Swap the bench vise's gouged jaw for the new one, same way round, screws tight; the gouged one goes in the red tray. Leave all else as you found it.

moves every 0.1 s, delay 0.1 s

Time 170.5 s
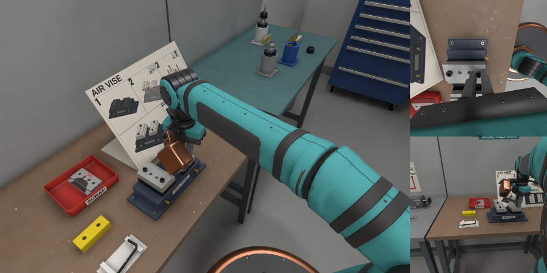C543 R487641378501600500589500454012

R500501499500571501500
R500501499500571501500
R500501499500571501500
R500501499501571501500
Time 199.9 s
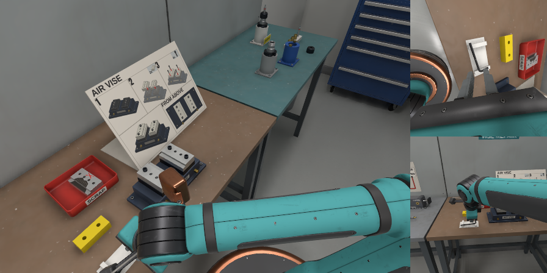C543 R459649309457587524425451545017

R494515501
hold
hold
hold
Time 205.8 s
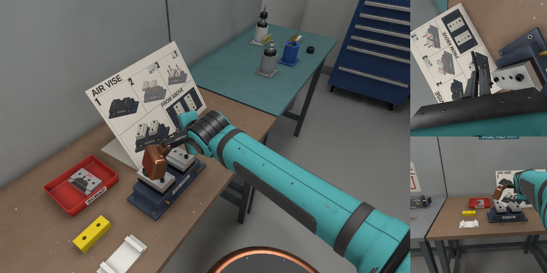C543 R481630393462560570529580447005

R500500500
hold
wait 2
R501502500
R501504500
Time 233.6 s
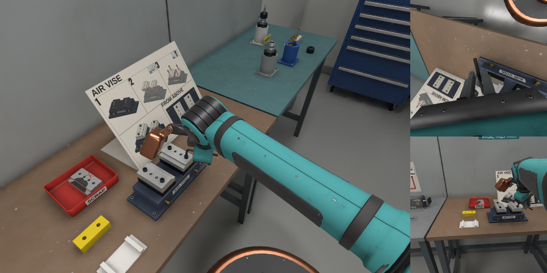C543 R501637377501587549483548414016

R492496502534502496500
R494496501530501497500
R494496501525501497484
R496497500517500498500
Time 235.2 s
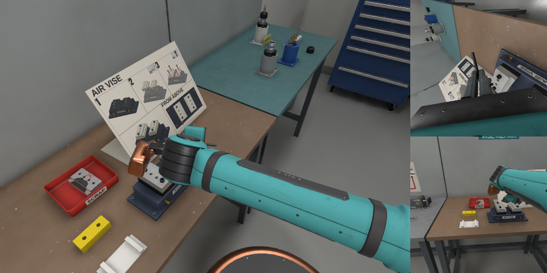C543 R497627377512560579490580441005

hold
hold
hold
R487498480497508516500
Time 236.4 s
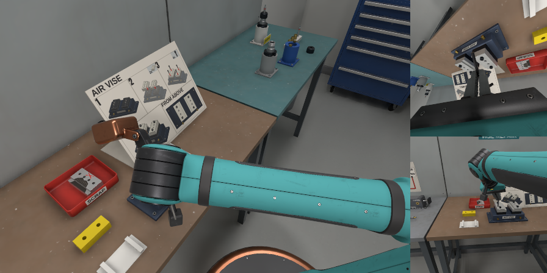C543 R476623345487579560415522452005

R464545443471535537500
R464547444469535535500
R465547444467535532500
R467547448466534528500
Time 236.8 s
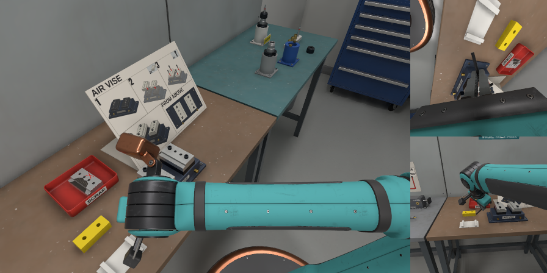C543 R462639325469586541406467496005

R471546453467531524500
R480544467476522516500
R489539481
R496527492
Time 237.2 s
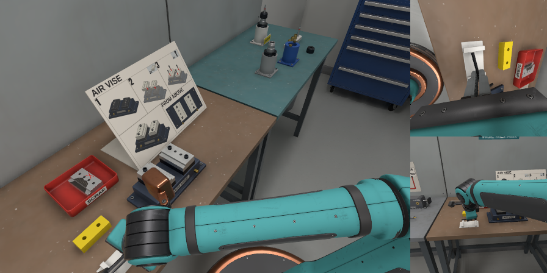C543 R453654311457587524422451539005

R499514497
hold
hold
hold
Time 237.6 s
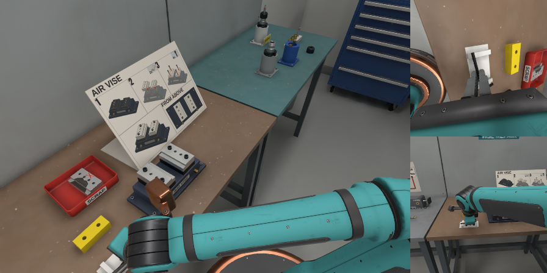C543 R452659310457587523423451541005

R500505500502501499500
R499510500503502499500
R499512500
R499509500501501499515
R500504500501500500507
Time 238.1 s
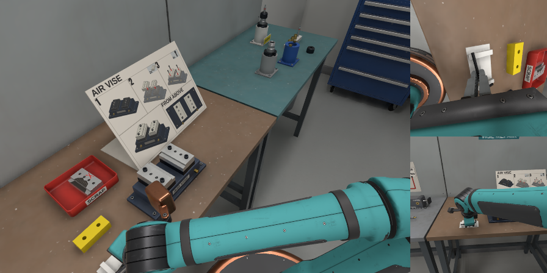C543 R452662310458587526424451542005

hold
R500501500500500500500
hold
hold
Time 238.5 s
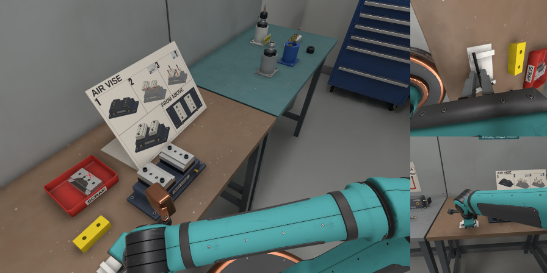C543 R452663310458587527424450541012

hold
R505490497
R510479494500500501503
R516467490
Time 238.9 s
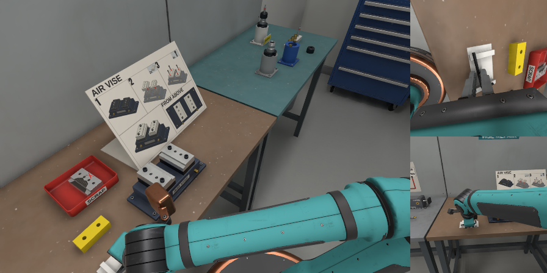C543 R452662310459587526423451542012

R518461488499498503533
R518456485496495508500
R518453482492491514540
R519449480489489519532
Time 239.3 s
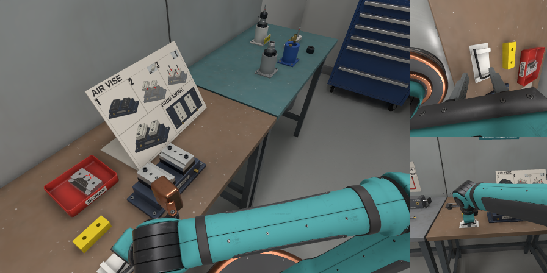C543 R457651306455586524424449541047

R519446478488488521540
R519444478488488521531
R518446479489488520500
R513461485492492515500
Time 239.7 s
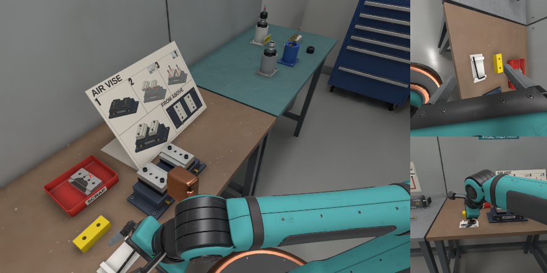C543 R464634299435576507432438539110

R507478491
hold
hold
hold
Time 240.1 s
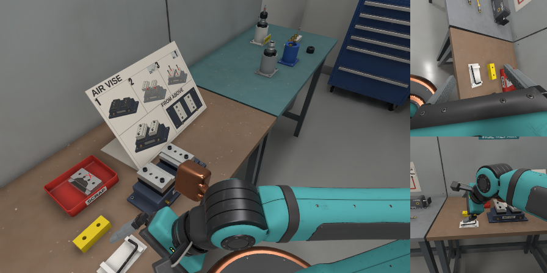C543 R467624296426567497437432539110

hold
hold
hold
R498501499
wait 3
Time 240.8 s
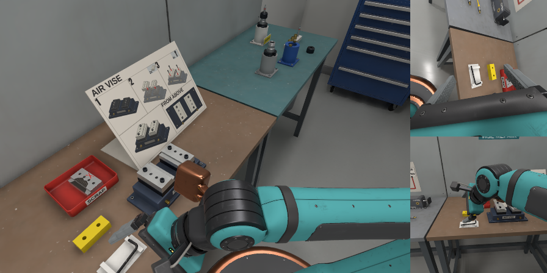C543 R467624295426567497437432539110

hold
hold
hold
hold
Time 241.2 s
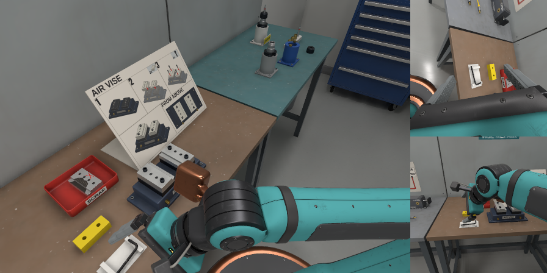C543 R467624295426567497437432539110

hold
hold
hold
hold
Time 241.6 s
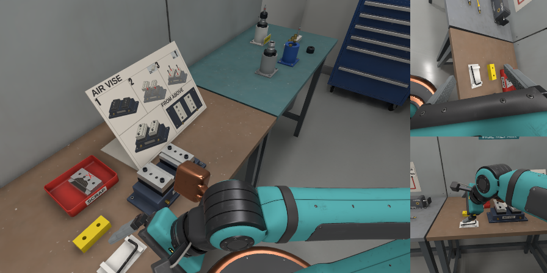C543 R467624295426567497437432539110

done
